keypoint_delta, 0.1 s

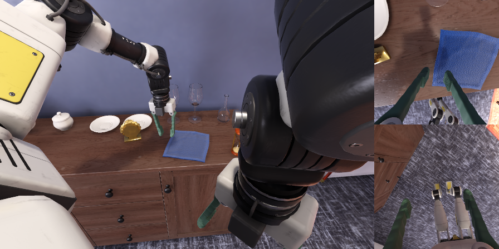R 86 336 117, 0 100 0, 77 0 -64, 124. L -91 517 629, 6 100 -2, 97 -6 -21, 36. Camera 1393, 0 60 80, 100 0 0

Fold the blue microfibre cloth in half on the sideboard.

R500500500499500499499500499 L504523506504499505504501503
